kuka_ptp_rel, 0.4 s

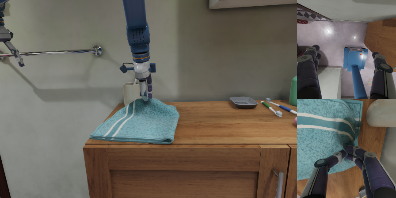R joints 130 22 93 -30 -22 12, 614 -359 76, 25 -4 -97, 96 -8 25, 0, tips 0 -8 144, 12 5 145, -12 6 146. L joints 131 0 65 0 -65 90, 658 225 221, 0 0 -100, 0 -100 0, 126, tips 0 75 145, 12 -74 147, -12 -74 147. Torso joints 737. Camera -153 -452 267, 96 11 -25, 10 -99 -5

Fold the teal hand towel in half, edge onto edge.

R: PTP_REL {A1 1.95, A2 0.99, A3 3.03, A4 -5.16, A5 2.25, A6 4.29}
L: PTP_REL {A1 0.30, A2 0.03, A3 0.45, A4 -0.01, A5 0.22, A6 -0.02}
